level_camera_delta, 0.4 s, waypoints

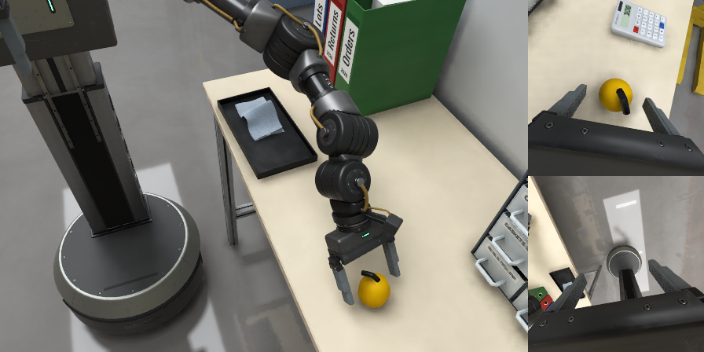R -342 288 414, 0 100 0, -94 0 -34, 110. L 201 724 376, 31 79 -53, -86 -1 -51, 100. Camera 769, 0 75 66, 100 0 0

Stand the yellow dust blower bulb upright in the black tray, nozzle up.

R499500500 L509521486501499498500
